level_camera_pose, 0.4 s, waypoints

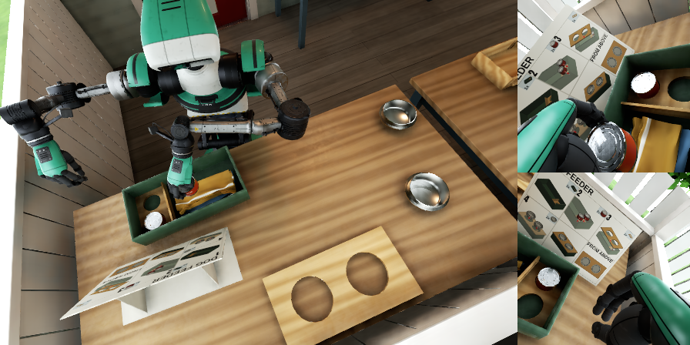R -623 664 329, 0 100 0, 30 0 -95, 6, tips 15 36 124, 24 58 125, 6 57 125, -10 40 66, -22 39 60. L -325 773 336, 2 100 1, 35 -1 94, 59, tips 15 -10 124, 24 -84 125, 6 -83 125, -11 -43 56, -22 -42 51. Base. Camera 1733, -9 90 43, 100 10 0
R344666332500600500530500405006t500500500i500500500m500500500r500500500l500500500 L419693334502600501535499594059t500500500i500500500m500500500r500500500l500500500 B500500500

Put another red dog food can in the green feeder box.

R344666332500600500530500405007t500500499i500500499m500501500 L378697330501600499545500589044t501479497i499511499m500511498l501500501
